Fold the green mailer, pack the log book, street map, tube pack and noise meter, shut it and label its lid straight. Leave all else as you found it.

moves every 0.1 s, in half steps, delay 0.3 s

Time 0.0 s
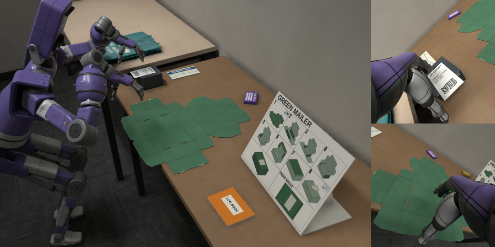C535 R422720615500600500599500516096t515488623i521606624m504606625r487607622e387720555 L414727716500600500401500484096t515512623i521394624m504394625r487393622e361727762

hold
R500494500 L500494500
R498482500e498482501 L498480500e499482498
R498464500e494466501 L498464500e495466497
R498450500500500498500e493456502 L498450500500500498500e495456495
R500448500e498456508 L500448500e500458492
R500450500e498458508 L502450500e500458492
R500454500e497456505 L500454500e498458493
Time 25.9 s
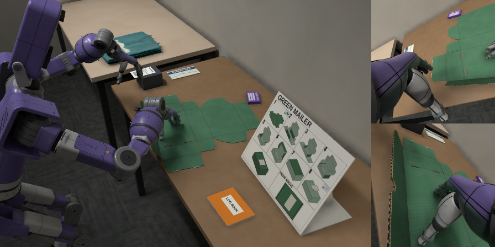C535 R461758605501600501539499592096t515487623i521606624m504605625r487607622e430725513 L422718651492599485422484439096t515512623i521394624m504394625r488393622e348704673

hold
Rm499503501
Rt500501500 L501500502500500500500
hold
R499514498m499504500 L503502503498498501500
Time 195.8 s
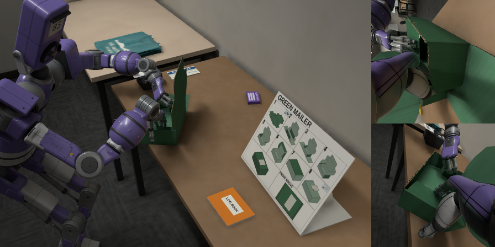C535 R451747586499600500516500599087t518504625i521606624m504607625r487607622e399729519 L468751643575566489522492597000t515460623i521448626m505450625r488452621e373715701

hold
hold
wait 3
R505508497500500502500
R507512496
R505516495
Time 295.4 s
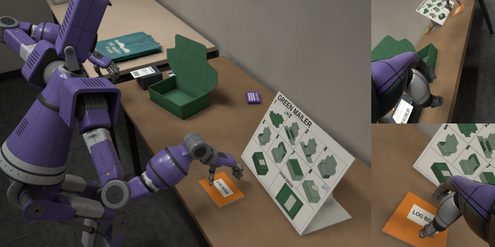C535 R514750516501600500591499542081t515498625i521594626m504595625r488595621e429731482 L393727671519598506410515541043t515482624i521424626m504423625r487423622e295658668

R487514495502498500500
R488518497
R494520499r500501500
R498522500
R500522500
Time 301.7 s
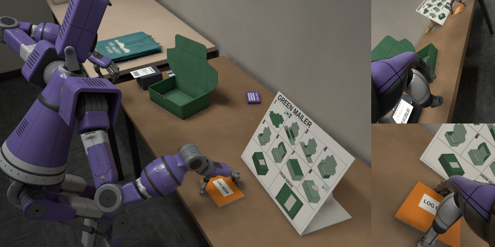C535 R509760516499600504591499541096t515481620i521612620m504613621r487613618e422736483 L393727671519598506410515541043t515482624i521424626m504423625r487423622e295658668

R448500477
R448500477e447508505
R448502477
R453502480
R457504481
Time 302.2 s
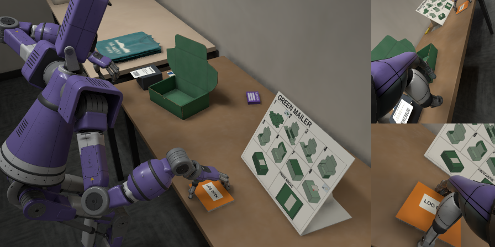C535 R498760511499600504591499542096t515481620i521612620m504613621r487613618e410738482 L393727671519598506410515541043t515482624i521424626m504423625r487423622e295658668

R461502484
R466502486
R478500488
R489500493m501500501
hold
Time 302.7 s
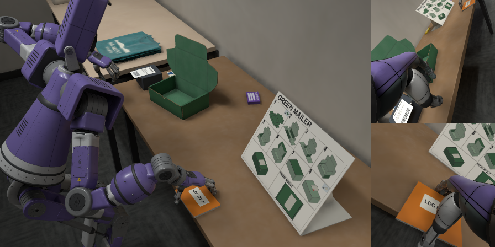C535 R486760506499600504591499541096t515481620i521612620m504613621r487613618e397739484 L393727671519598506410515541043t515482624i521424626m504423625r487423622e295658668

R498500500
Rm500499500
hold
hold
R498488500498500491500t500506503i500496502m500494503r500495503
R495476497498498483500t500512505i500491505m500488504r500490504
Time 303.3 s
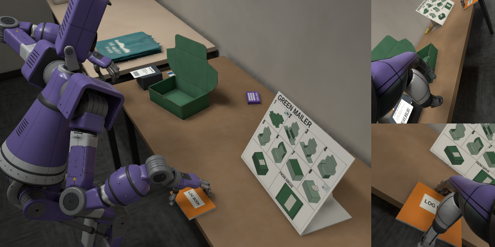C535 R483760504499600504591499541096t515481620i521613620m504614622r487614618e394738484 L393727671519598506410515541043t515482624i521424626m504423625r487423622e295658668

R483470484504494476500t500513504i500490505m500488503r500488503
R472472470511494472500t500512502i500489503m500489501r500489501
R461480468516496469500i500490501m500489500r500489500
R457490475518498467500t500502500i500489500m500488500r500487500
R460502480518500467500t500501500i500489500m500488500r500487500
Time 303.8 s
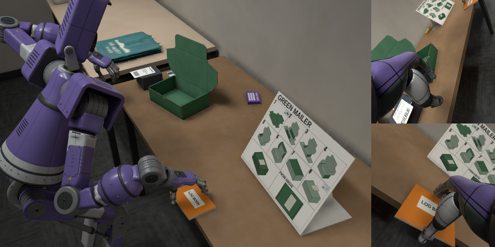C535 R481755502512599505589487544095t515493624i521604625m504602625r488602621e389739486 L393727671519598506410515541043t515482624i521424626m504423625r487423622e295658668

R467510482516500467500t500506500i500488500m500488500r500487500e455528573
R475516486517500465500t500512500i500488500m500488500r500488500e472530573
R482520489517500465500t500512500i500489500m500495500r500495500
R487520493516500467500t500511500i500495500m500495500r500496500e489520551
R493520496518500467500t501500500i500499500m500499500e492514539
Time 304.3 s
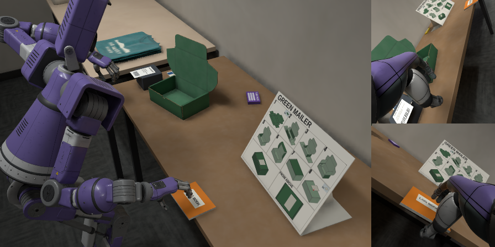C535 R472754497541589520579454540068t515501624i521585626m504583625r488583621e372744501 L393727671519598506410515541043t515482624i521424626m504423625r487423622e295658668

R496522499518500467500t501509499i500494499m500495499e497510530
R500520500516500467500t500501500i500499500m500499500e504512526
R503520503517500465500t499505500e511514523
R507516504517500465500t500509499i500496500m500498500e518516519
R511514505516500467500t501521497i500489498m500494499e522514512
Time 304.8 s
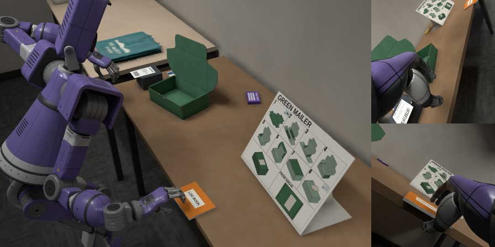C535 R471758496563571532563429532050t516512624i521577625m504577625r488577621e369749514 L393727671519598506410515541043t515482624i521424626m504423625r487423622e295658668

R515512506515500471500t500502500i500499500m499500500e525512506
R517510508513500474500t499493501i500506501m500503501e523510499
R515506508509500480500i500508501m500504501e517506496
R511502505508500485500e512504493
R509500504504500493500e506500491
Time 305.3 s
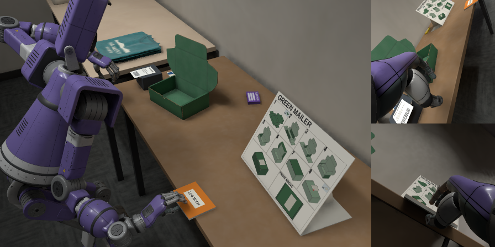C535 R474761497582540541536409518032t515525623i521571625m504573625r488577621e374753518 L393727671519598506410515541043t515482624i521424626m504423625r487423622e295658668

hold
hold
hold
R500502500t501506500i500495500m500495500r500495500
R502502500e496496491
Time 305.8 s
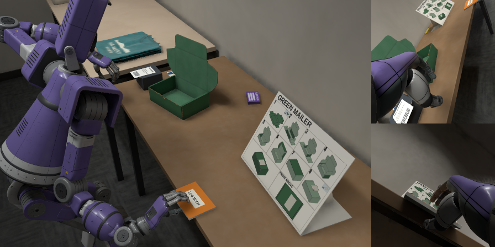C535 R477761499585531542528405514044t514517624i521576625m504576625r488577621e377754517 L393727671519598506410515541043t515482624i521424626m504423625r487423622e295658668

Ri500495500m500495500r500495500
Rt500504500i500495500m500495500r500495500
Rt500504500i500495500m500495500r500495500
Rt500504500i500495500m500495500r500495500
Rt500504500i500495500m500495500r500495500
Rt500504500i500495500m500495500r500495500
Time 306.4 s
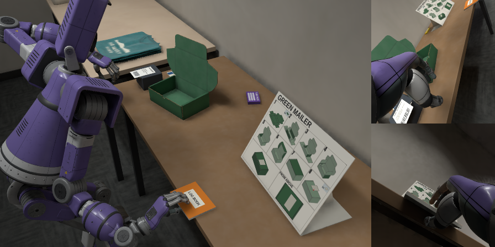C535 R477761499585531542528405514030t515524624i521569625m504569625r488570621e376753516 L393727671519598506410515541043t515482624i521424626m504423625r487423622e295658668

Rt500504500i500495500m500495500r500495500
Rt500504500i500495500m500495500r500495500
R500496500t500504500i500495500m500495500r500495500
R500490500t500505500i500494500m500494500r500495500e494494492
R500482500t499505500i500494500m500494500r500495500e486488482
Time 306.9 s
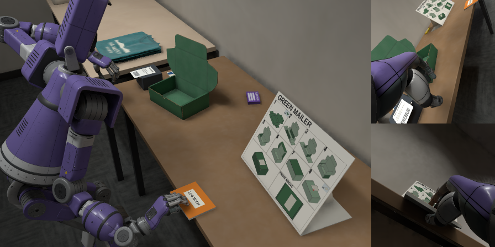C535 R477761499585531542528405514016t515530624i521561626m504561626r488562621e376753516 L393727671519598506410515541043t515482624i521424626m504423625r487423622e295658668

R502472500500500502500t499500500i500494500m500494500r500495500e481484479
R501462502499500506500t500504499i500498499m500499499r500493500e478482480
R503448503496500509500t501512496i499495497m500498498e478482482
R506440501493500513500t502521493i499493496m500497497e477478478
R508430502489500520500t502522492i499491496m500495497r501496498
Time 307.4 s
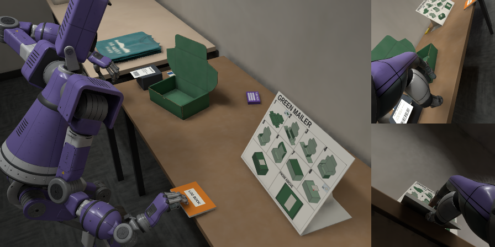C535 R477758499585532542529405514007t515533625i521554626m504554626r488555622e374751513 L393727671519598506410515541043t515482624i521424626m504423625r487423622e295658668

R507438504489500518500i499489496r501496498
R503466503496500509500t501518493i499487495
hold
Rm501495498r500498499
hold
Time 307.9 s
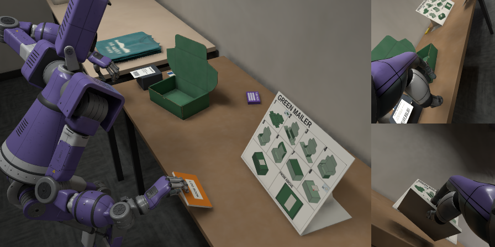C535 R478742499579547540542412522003t516537624i520556626m504553625r488550622e367743505 L393727671519598506410515541043t515482624i521424626m504423625r487423622e295658668

R498498501e505506512 L500496500
R498486501e515514531 L500484500e494500501
R500468502500500498500e526512544 L500468500e489494501
R501454502e527500540 L500454500500500498500e489484501
R502444500e526486529 L500444500e490474500
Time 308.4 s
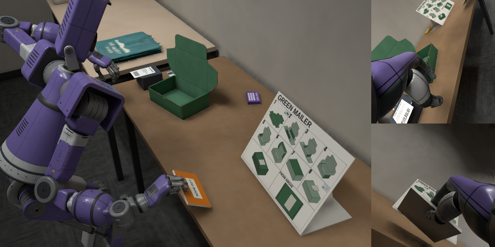C535 R478741499579547540542412521002t516537624i520556626m504553625r487550621e367743505 L393726670519598506410515541043t515482624i521424626m504423625r487423622e295658668

R500446500e520478519 L500446500e494470501
R500450500e517474516 L500450500e497466503
R500456500t499517494e515472516 L500458500e499464504
R500462500e515470516 L500462500e501464506
R498476500e511472515 L500478500500500502500e502468509
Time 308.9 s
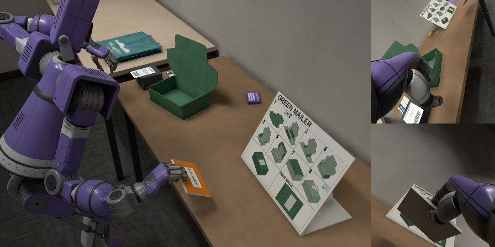C535 R478728500579546540541411521002t516537624i520556626m504553625r487550621e373742513 L393713671520598507410515542043t515482624i521424626m504423625r487423622e293653668

R498492500500500502500e507488512
hold
hold
hold
hold
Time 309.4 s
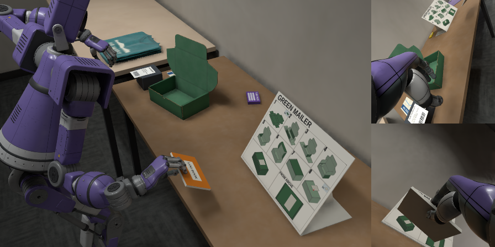C535 R478722500579547540542412521003t516537624i520555626m504553625r487550621e376735517 L393707671519598506410515542043t515482624i521424626m504423625r487423622e293645670

R530492528495496503500e500490473
R560486556493490504500e515490456
R572484567490488506500
R570484567490488508500
R564484565490490508500
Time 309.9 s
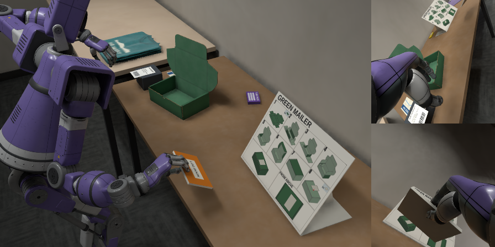C535 R482721503577549540543413524003t516537624i520555626m504553625r487550621e376735515 L393707671519598507410515542043t515482624i521424626m504423625r487423622e293645670

R560484564490490506500
R552484566490490506500
R540484570490490506500
R528482579490490506500
R517482589493490504500
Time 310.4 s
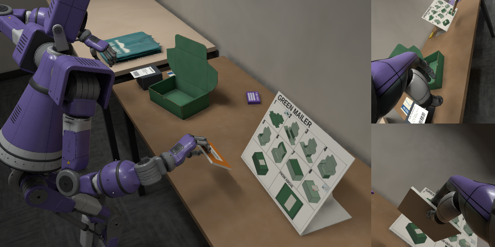C535 R499718521569558543545418536003t516537624i520555626m504553625r487550621e388734504 L393707671519598507410515542043t515482624i521424626m504423625r487423622e293645670

R506484594493490504500
R500484601492490506500e536508511
R494486601492492506500e540512522
R490490598492492506500t498517494e538516530
R491492597493492504500e538516538
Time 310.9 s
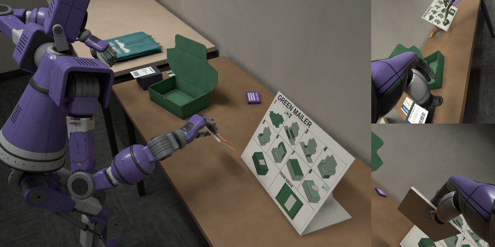C535 R504715540563564544546424545003t516537624i520555626m504553625r487550621e398733500 L393707671519598507410515542043t515482624i521424626m504423625r487423622e293645670

R496494592495494503500e537518550
R496496590498496501500e531518557
R494498591498496501500e528518562
R492498591498496501500e524516568
R492498591498496501500e528510554
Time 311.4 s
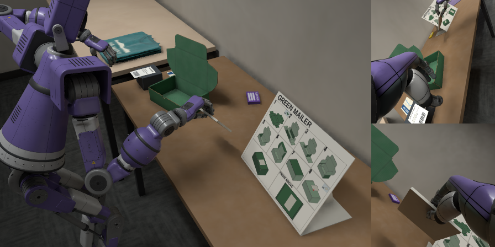C535 R503713568556570544546429554003t515536624i520555625m504553625r487550621e408737509 L393707671519598507410515542043t515482624i521424626m504423625r487423622e293645670

R491498595498496501500e531504543
R488500598498496501500e535500535 L500500500
R487498596498496501500e537496534
R485496593498496501500e536494536
R484496591498496501500e538492538
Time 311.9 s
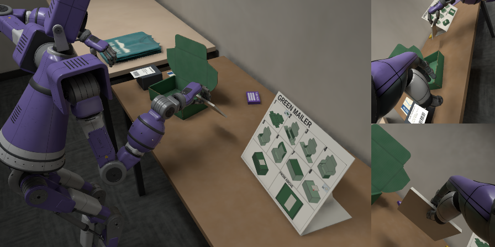C535 R501713593554572544546432557003t515536624i520555625m504553625r487550621e416740524 L393707670519598507410515542043t515482624i521424626m504423625r487423622e293645670

R481496592498496501500e539492541
R479496592497496503500e545488534
R476496589e542484537
R473496586498496501500e540482537
R469498585498496501500e540482537
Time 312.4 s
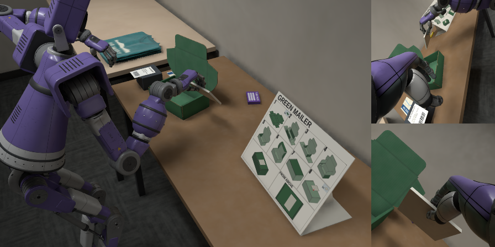C535 R496712617551574543545434560003t515536624i520555625m504553625r487550621e425739534 L393707671519598507410515542043t515482624i521424626m504423625r487423622e293646670

R465498584498496501500e536480538
R459502581e534480539
R448504584500496502500e533476541
R444510587e532474547
R443514589500498502500e531470549
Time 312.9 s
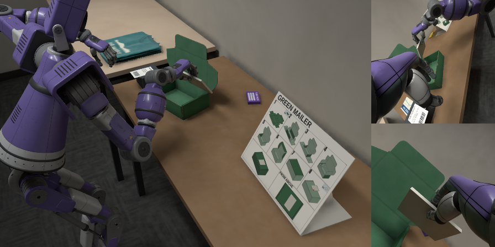C535 R488712640549576542545436563003t515536624i520555625m504553625r487550621e436734544 L393707671519598507410515542043t515482624i521424626m504423625r487423622e293645670

R451522581498498501500e519476550
R473532561498498501500e501488537
R490538541497498503500
R499528520
hold
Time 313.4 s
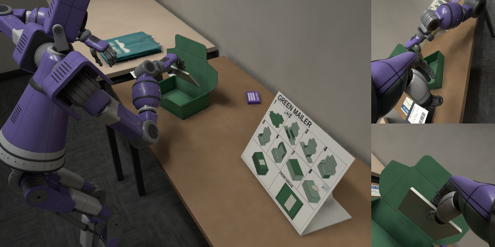C535 R475716662547578542544438565003t515536624i520555625m504553625r487550621e443728557 L393707671519598507410515541043t515482624i521424626m504423625r487423622e293645670

R500500500
hold
R500506500
R504534507500500502500
R507566512497500503500
